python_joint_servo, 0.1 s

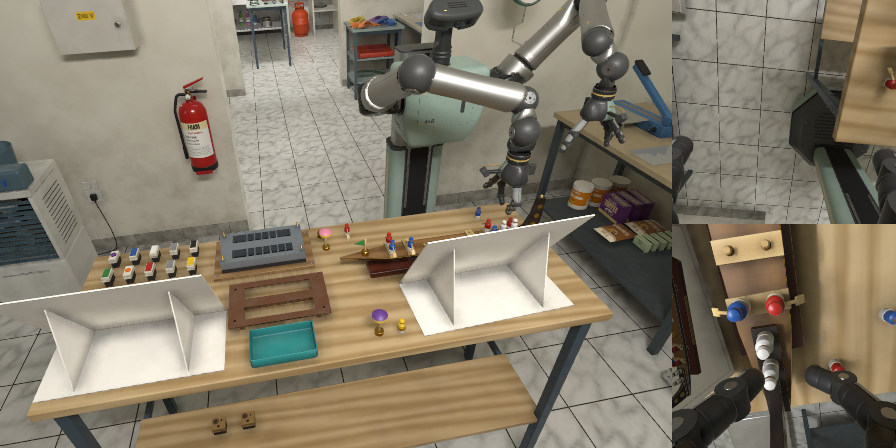R joints 120 1 -112 86 -70 33 0, 513 45 155, -4 1 -100, -99 10 4, 28, tips 0 -23 145, 23 98 133, 0 22 146, -23 101 131. L joints -6 142 17 121 -61 45 -125, 418 344 266, 0 0 -100, 0 -100 0, 126, tips 0 76 145, 23 -102 129, 0 -74 147, -23 -102 129. Torso joints 680. Base. Camera 1442 -633 850, -80 15 -58, 20 98 -3
right.servo_j([2.093, 0.013, -1.954, 1.498, -1.230, 0.582, 0.006])
right.gripper.move(0.028)
right.move_thumb(0.000, -0.023, 0.145)
right.move_index(0.023, 0.098, 0.133)
right.move_middle(0.000, 0.022, 0.146)
right.move_ring(-0.023, 0.101, 0.131)
left.servo_j([-0.112, 2.473, 0.303, 2.115, -1.070, 0.784, -2.185])
left.gripper.move(0.126)
left.move_thumb(0.000, 0.076, 0.145)
left.move_index(0.023, -0.102, 0.129)
left.move_middle(0.000, -0.074, 0.147)
left.move_ring(-0.023, -0.102, 0.129)
torso.move(0.680)
base.move(0.000, 0.000, 0.000)

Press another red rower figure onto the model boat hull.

right.servo_j([2.114, 0.025, -1.935, 1.564, -1.213, 0.579, 0.225])
right.gripper.move(0.029)
right.move_thumb(0.000, -0.024, 0.145)
right.move_index(0.023, 0.102, 0.129)
right.move_middle(0.000, 0.023, 0.146)
right.move_ring(-0.023, 0.104, 0.128)
left.servo_j([-0.114, 2.473, 0.303, 2.116, -1.070, 0.783, -2.185])
left.move_index(0.023, -0.103, 0.129)
left.move_ring(-0.023, -0.103, 0.129)
